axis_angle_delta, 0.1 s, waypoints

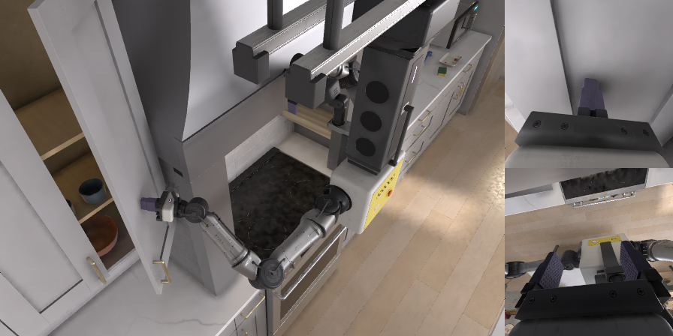R 305 58 951, 0 0 -100, 0 -100 0, 94. L 434 757 896, 82 57 10, 57 -79 -20, 0. Base. Camera -413 1134 1892, 48 -52 -71, -76 -65 -4

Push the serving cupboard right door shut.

right position: 0.0 0.0 -0.1
left position: 7.8 4.4 -0.1; rotation: 0.00 -0.08 -1.00 6.0; gripper: 0.0
base: 0.0 0.0 0.0
